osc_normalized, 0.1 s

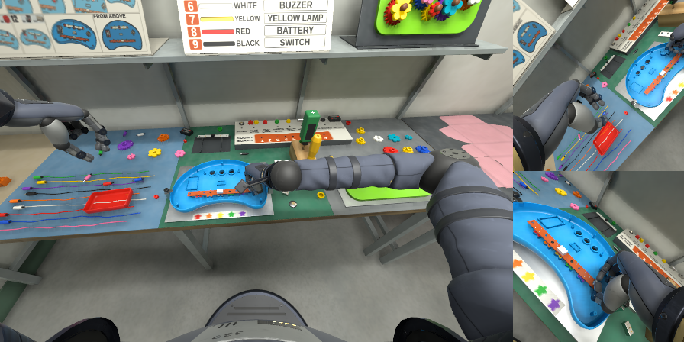R 481 20 42, 3 17 -98, 91 40 10, 0, tips 18 35 106, 19 53 108, 6 44 71, -10 41 63, -21 39 58. L 420 360 268, 0 0 -100, -97 25 0, 19, tips 15 -30 124, 24 -64 126, 7 -63 126, -10 -40 66, -22 -39 60. Base. Head 0 49. Camera 128 0 532, 66 0 -75, 0 -100 0

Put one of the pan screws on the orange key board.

[0.000, -0.001, -0.003, 0.000, 0.000, 0.000, 1.00, 0.000, 0.000, 0.000, 0.000, 0.000, 0.000, 0.000, 0.000, 0.000, 0.000, 0.000, 0.000, 0.000, 0.000, 0.000, 0.000, 0.000, 0.000, 0.000, 0.000, 0.000, 0.61, 0.000, 0.000, 0.000, 0.000, 0.000, 0.000, 0.000, 0.000, 0.000, 0.000, 0.000, 0.000, 0.000, 0.000, 0.000, 0.000, 0.000, 0.000, 0.000, 0.000]
